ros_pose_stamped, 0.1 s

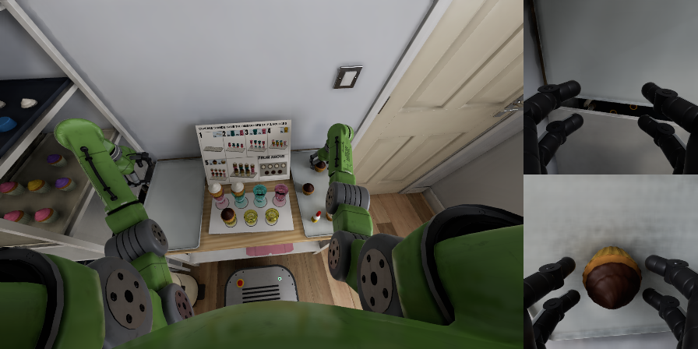R 615 -367 40, 13 -1 -99, 11 99 0, 65, tips 19 -40 146, 18 40 147, -18 40 147, -18 -40 147. L 510 406 229, 21 0 -98, -98 0 -21, 57, tips 18 36 147, 18 -36 147, -18 -36 147, -18 36 147. Base. Camera 104 -7 781, 54 -5 -84, -9 -100 0
right_pose: {position: {x: 0.6148, y: -0.3667, z: 0.0405}, orientation: {x: 0.054, y: 0.996, z: -0.003, w: 0.067}}
right_gripper: {position: 0.0646}
right_thumb: {thumb_x: 0.0186, thumb_y: -0.0404, thumb_z: 0.1463}
right_index: {index_x: 0.0184, index_y: 0.0403, index_z: 0.1465}
right_middle: {middle_x: -0.0184, middle_y: 0.0403, middle_z: 0.1470}
right_ring: {ring_x: -0.0184, ring_y: -0.0402, ring_z: 0.1467}
left_pose: {position: {x: 0.5096, y: 0.4060, z: 0.2293}, orientation: {x: -0.702, y: 0.705, z: -0.074, w: 0.073}}
left_gripper: {position: 0.0567}
left_thumb: {thumb_x: 0.0182, thumb_y: 0.0363, thumb_z: 0.1469}
left_index: {index_x: 0.0184, index_y: -0.0363, index_z: 0.1467}
left_middle: {middle_x: -0.0184, middle_y: -0.0357, middle_z: 0.1468}
left_ring: {ring_x: -0.0184, ring_y: 0.0365, ring_z: 0.1469}
base: {forward: 0.0000, left: 0.0000, turn_left: 0.000}

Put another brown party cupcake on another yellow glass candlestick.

right_pose: {position: {x: 0.6149, y: -0.3667, z: 0.0296}, orientation: {x: 0.054, y: 0.996, z: -0.004, w: 0.068}}
right_gripper: {position: 0.0650}
right_thumb: {thumb_x: 0.0186, thumb_y: -0.0405, thumb_z: 0.1463}
right_index: {index_x: 0.0184, index_y: 0.0406, index_z: 0.1465}
right_middle: {middle_x: -0.0184, middle_y: 0.0406, middle_z: 0.1470}
right_ring: {ring_x: -0.0184, ring_y: -0.0406, ring_z: 0.1468}
left_pose: {position: {x: 0.5098, y: 0.4060, z: 0.2292}, orientation: {x: -0.702, y: 0.705, z: -0.074, w: 0.072}}
left_gripper: {position: 0.0566}
left_index: {index_x: 0.0184, index_y: -0.0369, index_z: 0.1462}
left_middle: {middle_x: -0.0184, middle_y: -0.0359, middle_z: 0.1471}
left_ring: {ring_x: -0.0184, ring_y: 0.0371, ring_z: 0.1467}
base: {forward: 0.0001, left: 0.0000, turn_left: 0.000}
